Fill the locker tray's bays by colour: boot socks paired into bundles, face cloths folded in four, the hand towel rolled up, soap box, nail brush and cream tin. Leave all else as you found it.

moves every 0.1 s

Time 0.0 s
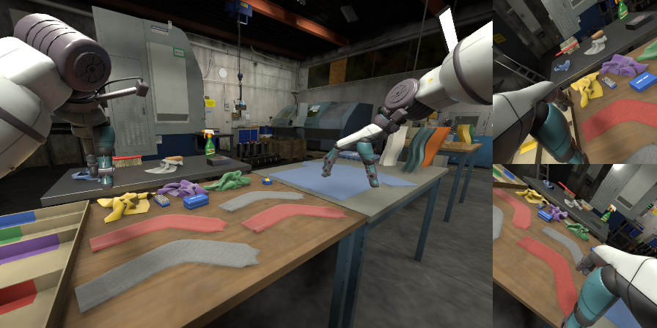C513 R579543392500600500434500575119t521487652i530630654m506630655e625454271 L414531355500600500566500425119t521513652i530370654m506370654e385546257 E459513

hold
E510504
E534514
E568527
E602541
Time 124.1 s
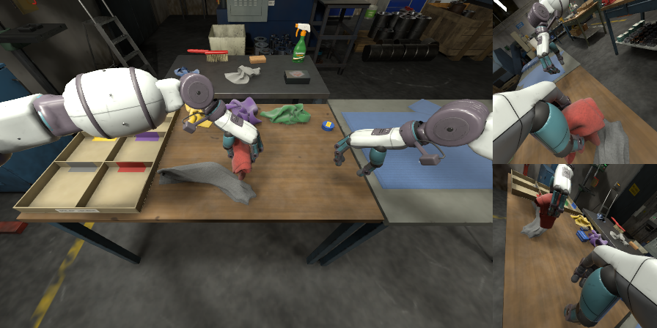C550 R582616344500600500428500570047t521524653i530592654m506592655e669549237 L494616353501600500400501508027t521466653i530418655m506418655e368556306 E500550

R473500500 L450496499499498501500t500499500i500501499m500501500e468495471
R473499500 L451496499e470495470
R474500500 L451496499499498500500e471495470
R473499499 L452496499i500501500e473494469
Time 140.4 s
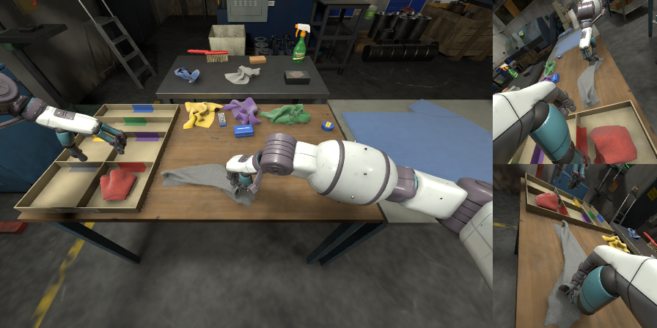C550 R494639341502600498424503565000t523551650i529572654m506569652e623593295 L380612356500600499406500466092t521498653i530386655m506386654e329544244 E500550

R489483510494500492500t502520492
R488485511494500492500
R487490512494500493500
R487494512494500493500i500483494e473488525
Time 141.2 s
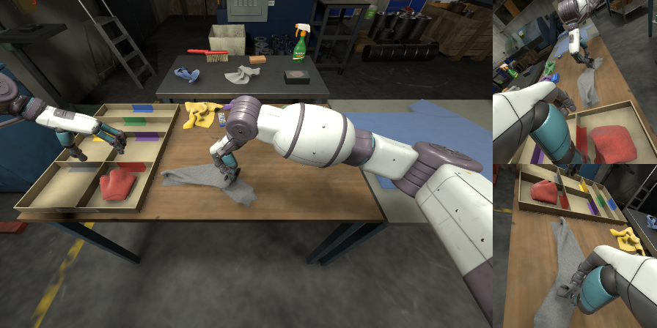C550 R484632350522596482427529562000t523551651i530571654m506568653e602584314 L380612356500600499406500466092t521498653i530386655m506386654e329544244 E500550

R484501512495500493500i499482493m501495498
R485502512495500494500
R485505511495500494500
R485507512495500494500
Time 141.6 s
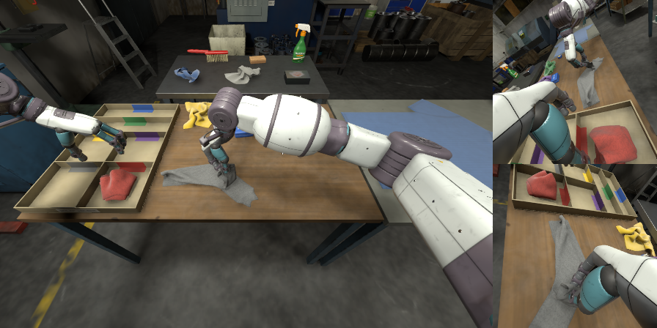C550 R478633354530592474430540560000t523551651i529571654m506568653e590583320 L380612356500600499406500466092t521498653i530386655m506386654e329544244 E500550

R486509511495500494500
R487511511496500494500
R488512510496500495500
R489512510496500495500t502522491
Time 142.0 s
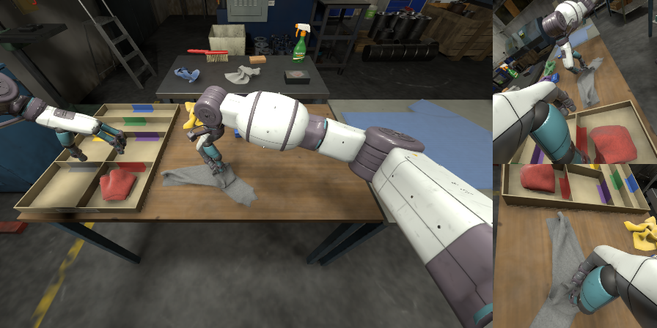C550 R473637358538587468434550557000t523551651i529571654m506568653e578582324 L380612356500600499406500466092t521498653i530386655m506386654e329544244 E500550

R491513508496499495500
R491514507497499495500
R493513505497500496500m500495498
R496510504498500497500
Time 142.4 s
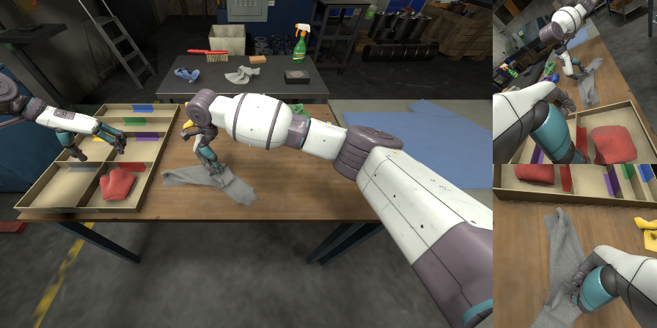C550 R470642361544582463437557553000t523551651i529571654m506568653e569583326 L380612356500600499406500466092t521498653i530386655m506386654e329544244 E500550

R498506502
R500502501
hold
hold
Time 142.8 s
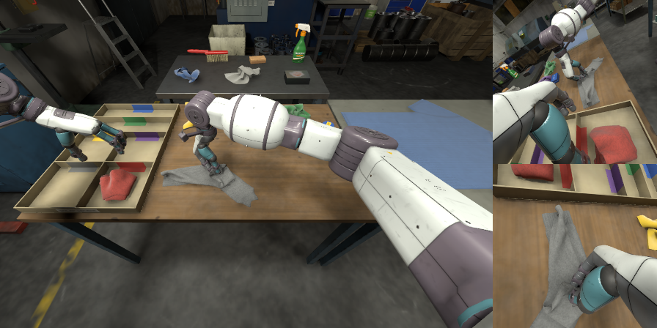C550 R470643362545581463438558553000t523551651i529571654m506568653e567583326 L380612356500600499406500466092t521498653i530386655m506386654e329544244 E500550

hold
hold
R501500499
R503499498t501514495i500487495m500498499e504497500
R504498497t500499500i500498499m500504501e506496500
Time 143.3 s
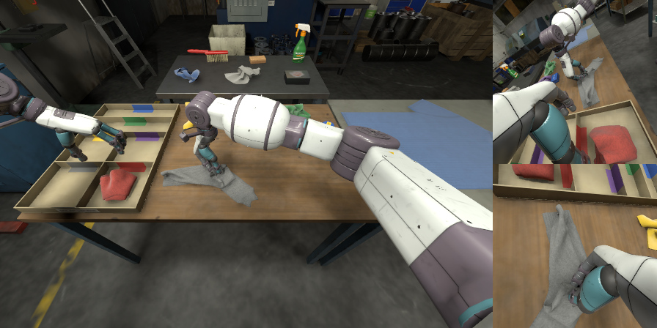C550 R471643361545581463438558553000t523551651i530571654m506568653e568583326 L380612356500600499406500466092t521498653i530386655m506386654e329545244 E500550

R504497497t499493502i500501500m500505502
R502497497t499488502i500505500m500508501
R500495499t499491502i500503501m500503501
R497492502t500493500i500504500m500504500
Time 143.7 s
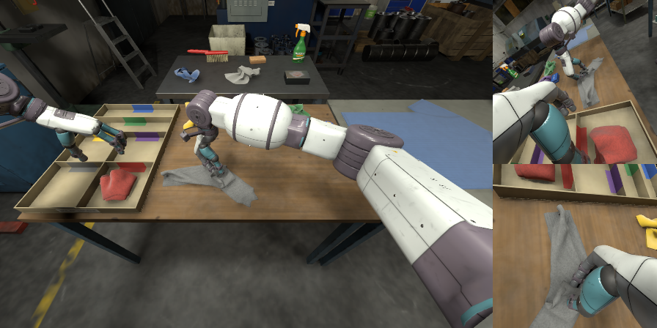C550 R471642360545581463438558553014t521540654i530575655m506575655e570582326 L380612356500600499406500466092t521498653i530386655m506386654e329544244 E500550

R495489505t500499500i500501500m500501500
R492486507t500497500i500504500m500504500
R491485508t500499500i500501500m500501500
R493486505501500502500t500496500i500504500m500504500
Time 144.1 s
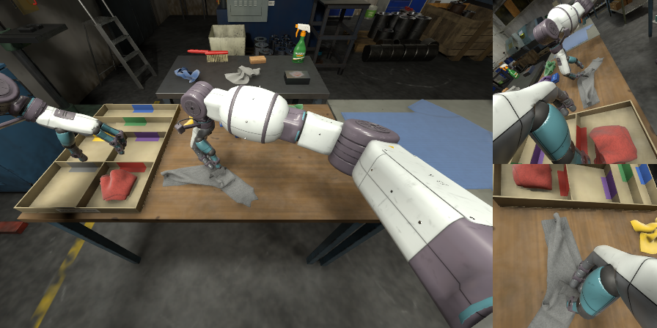C550 R468636363544582463438558553019t521538653i530578655m506578654e567579327 L380612356500600499406500466092t521498653i530386655m506386654e329544244 E500550

R496488503504500504500t500493500i500507500m500507500
R500490500507500508500t500492500i500508500m500508500
R503491498509500512500t500500499i501500500m501500500
R506492495510499514500t500499500i500501500m500501500
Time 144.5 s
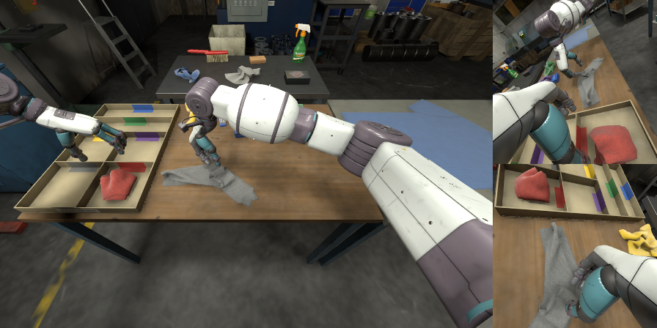C550 R468632364534590472431544558030t521532653i530583655m506583654e573580326 L380612356500600499406500466092t521498653i530386655m506386654e329545244 E500550

R508493494511499514500t500498500i500501500m500501500
R509493493511499514500e541509485
R511493492511500514500t500499500
R512494490511500514500
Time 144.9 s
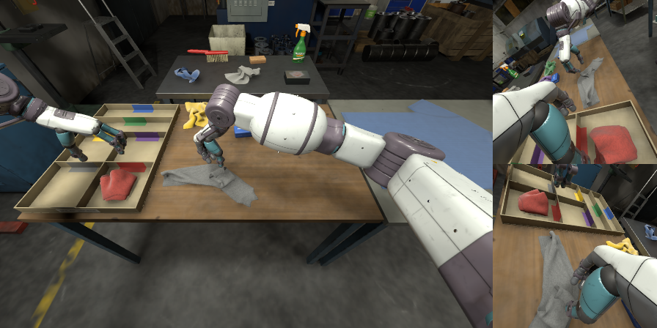C550 R471629361516598487424520562034t521530653i530585655m506585655e589584320 L380612356500600499406500466092t521498653i530386655m506386654e329544244 E500550

R514495488510499514500
R515496487510499514500
R516498487510499513500
R515500488509500511500
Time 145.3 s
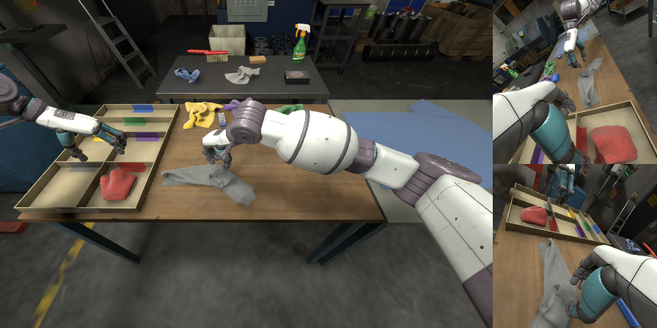C550 R476628357498600502422497562034t521530653i530585655m506585655e605590310 L380612356500600499406500466092t521498653i530386655m506386654e329544244 E500550

R512501490506500508500
R507501495503500505500
R502501499
hold
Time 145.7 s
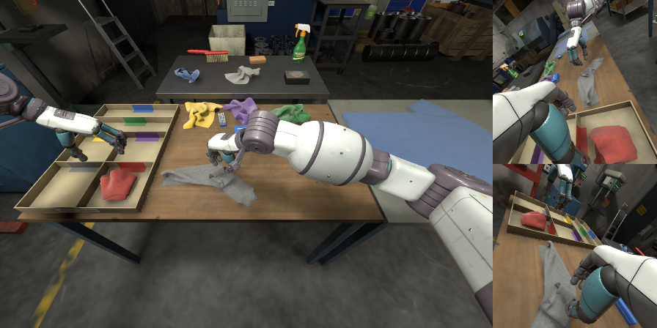C550 R478628355491599507422489562034t521530653i530585655m506585655e612593303 L380612356500600499406500466092t521498653i530386655m506386654e329545244 E500550

hold
hold
hold
R508501493500500499500
R516502486499500499500
